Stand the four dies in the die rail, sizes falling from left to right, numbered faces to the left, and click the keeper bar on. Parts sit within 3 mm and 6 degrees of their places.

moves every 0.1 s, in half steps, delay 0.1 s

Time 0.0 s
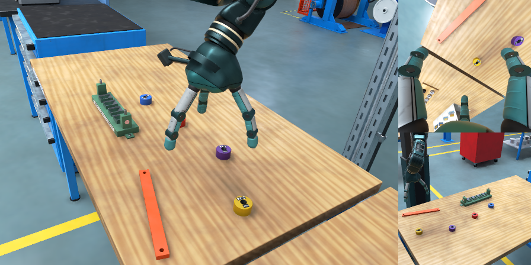C532 R508577378500600500579500561148t500416653i573542653m427542653e460500387

hold
B502500505
B506500519
R501500503 B511500537
B516501554
R502502510 B519501564
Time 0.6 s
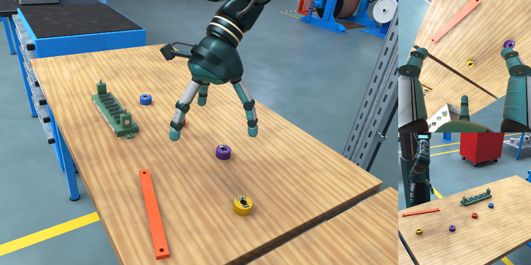C532 R510577394500600500574500568148t500416653i573542653m427542653e461500399

R500502509 B521501568
B520501565
B518501557
B513501543
B507500524
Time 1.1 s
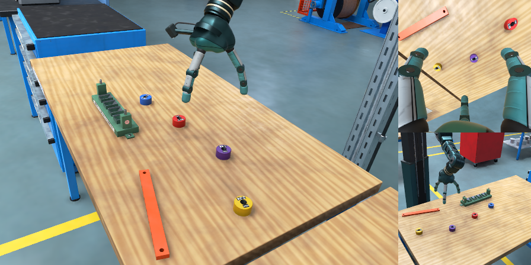C532 R509578433500600500558500582148t500416653i573542653m427542653e460500427

R501498493
hold
hold
hold
hold
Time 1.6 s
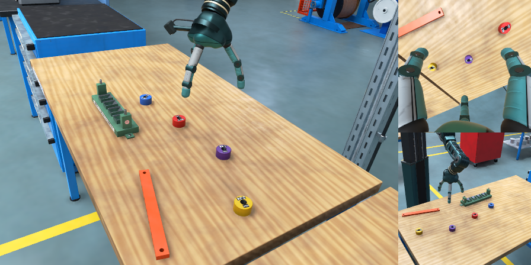C532 R509577434500600500557500582148t500416653i573542653m427542653e459500428

hold
Rt500501500i496498501m504498501
Rt500519506i484491505m504498500
Rt500523506
Rt500523505i484491504m504498500
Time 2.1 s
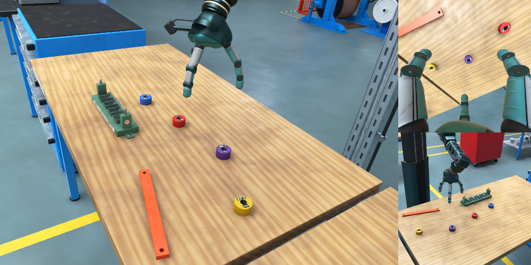C532 R509577435500600500557500582129t500432658i561535656m431540653e459500428

Rt500524503i484491502m505497500
Rt500524501i484491501m505497500
Rt500524499i484491500m505497500
Rt500523497i484491499m506497500
Rt500523495i484491498m506497500
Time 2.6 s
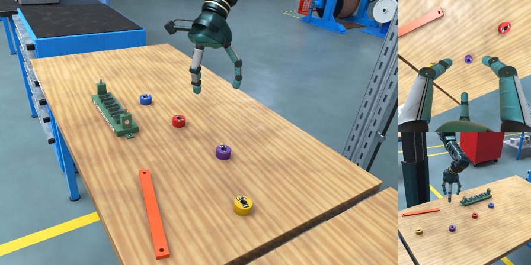C532 R509577435500600500557500582079t500469659i537522658m439535653e459500428

Rt500520494i486492498m505497500
Ri488493498m504498499
R500500500i489493498
Rt500502499i489494498
R502502501498498499500i489494497
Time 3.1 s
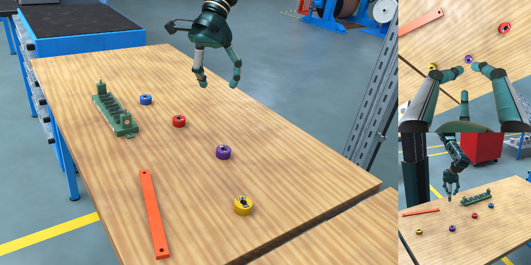C532 R509577435500600500557500582047t500489653i518510655m445532652e459500428

R506510502498494496500i491495497
R512520507498486493500
R518530513495478491500
R523538516492470485500
R525546520488464483500e475568521
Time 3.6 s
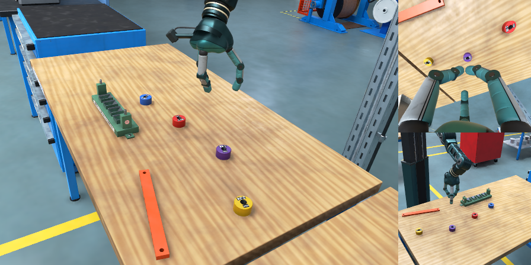C532 R512583437507600497544500590040t500490652i509505652m445532652e457508431

R526546522487458481500e465582520
R522548524484454479500
R521542525479450478500
R511538525477448478500
R504530524474448478500
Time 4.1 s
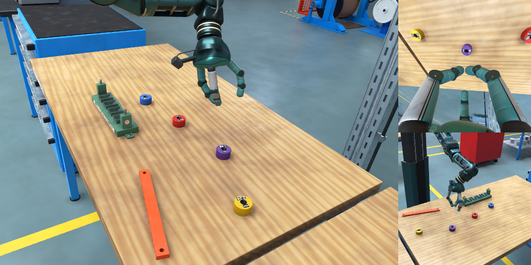C532 R518594442527596489504511599040t500490652i509505652m445532652e446529435

R495522519471450479500
R489510517469452477500
R480502512468456479500
R475496508468460482500
R473490504470466483500
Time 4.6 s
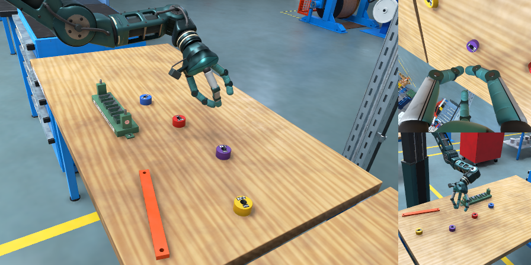C532 R515596446549585480469538587040t500490652i509505652m445532652e428551434

R474486500473472485500
R477486499476478488500
R480486499482484490500
R486490498488488493500
R493494499
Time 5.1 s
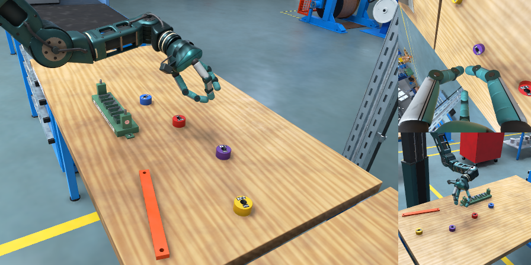C532 R510592446561575476459557571040t500490652i509505652m445532652e417560430

hold
R500500500
hold
hold
R500502500
R500510500e500510500
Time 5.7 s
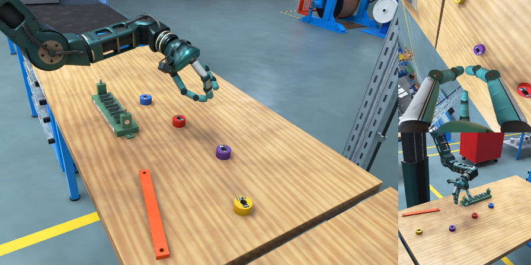C532 R510592446562574475459558571040t500490652i509505652m445532652e416561430

R500524500e500526500
R500540500e500540500
R500552500e500544500
R500552500e500544500
R500550500e500542500
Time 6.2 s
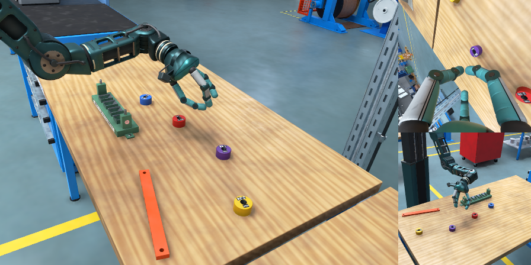C532 R510601446562575475459558571040t500490652i509505652m445532652e416570430

R500542500e500542500
R500542500e500542500
R500540500e500542500
R500540500e500542500
R500542500e500542500
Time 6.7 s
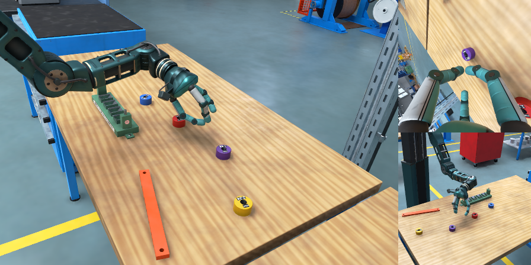C532 R510612446562574475459558571040t500490652i509505652m445532652e416580430

R500542500e500542500
R500540500e500542500
R500530500e500542500
R500516500e500530500
hold
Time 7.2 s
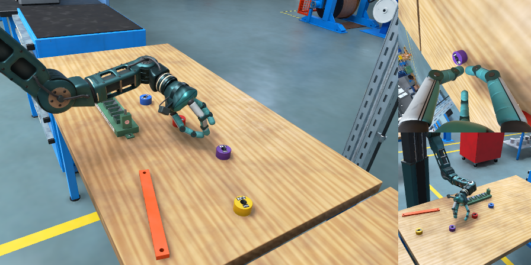C532 R510622446562575475459558571040t500490652i509505652m445532652e416591430

hold
hold
hold
R519512477498500499500
R536522454
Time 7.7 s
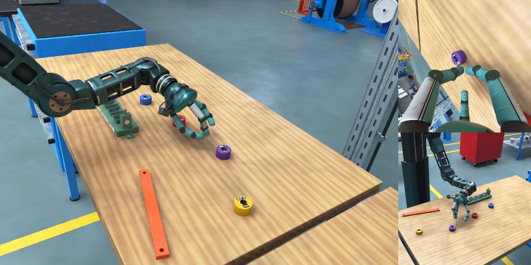C532 R510622445562574476459558571040t500490652i509505652m445532652e417591429

R542528444
R536528447
R529528462
R522528479
R518522494
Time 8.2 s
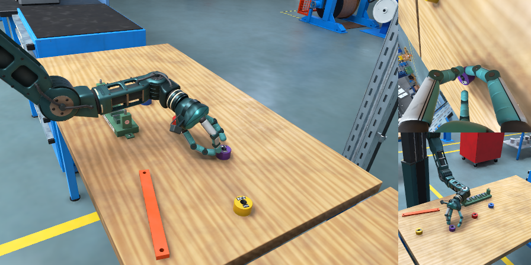C532 R520629433562574475459558570040t500490652i509505652m445532652e421590425

R514518502
R510508503
hold
R500500500
hold
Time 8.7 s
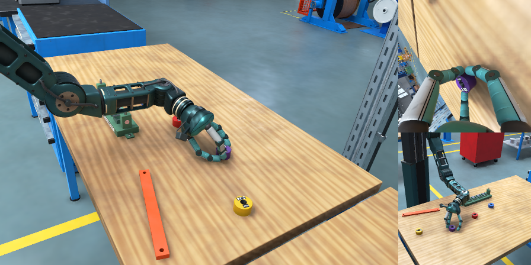C532 R522632433562574475459558570040t500490652i509505652m445532652e423588426

Rm510494500
Rm515491500
Rm514492500
Rm512493500
Rm512493500
Ri499500501m512493499
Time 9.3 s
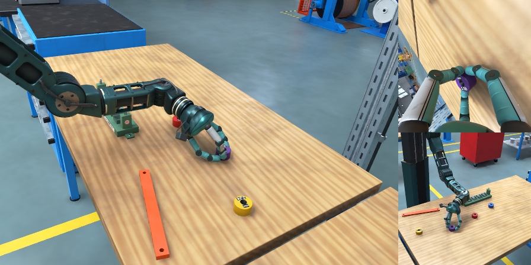C532 R522632433562574475459558570031t500489653i509505652m457525653e423588426

Rt500501500
Rt500502500i498499501
Rt500503499i498499500
Ri498499499
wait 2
R500478500
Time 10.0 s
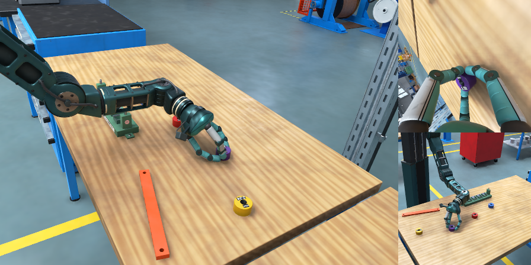C532 R522632433562574475459558570030t500490653i509505653m458525653e423588426

R499454502501502498500
R494440511517508488500t500500499i499499498
R482444522535518477500
R473458529548524467500i498499497
R471474535555528462500t500502499i496498497
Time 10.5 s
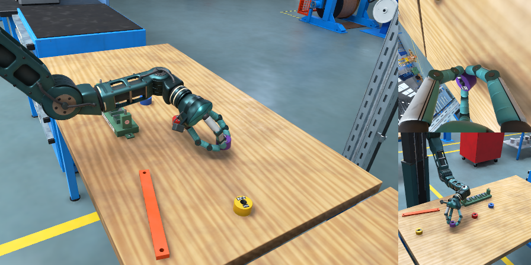C532 R520621436568571481471550582031t500488653i510506653m458524653e419591426

R469488537559532460500t500504498i495497497
R471492538560532462500t500505499i494497498
R469494537559532463500
R468494536561532465500
R465492536561534465500
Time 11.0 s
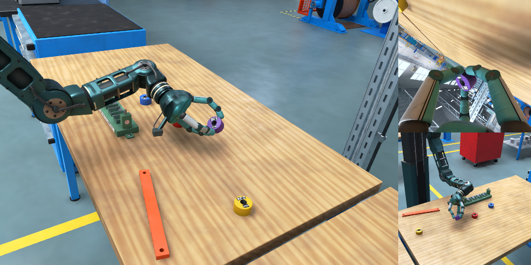C532 R513618446586551492506505600030t500489653i510506653m458524653e412594427

R465492536561534465500
R461490535559536466500
R458488532561536467500
R453484531562536469500
R450484529561538470500
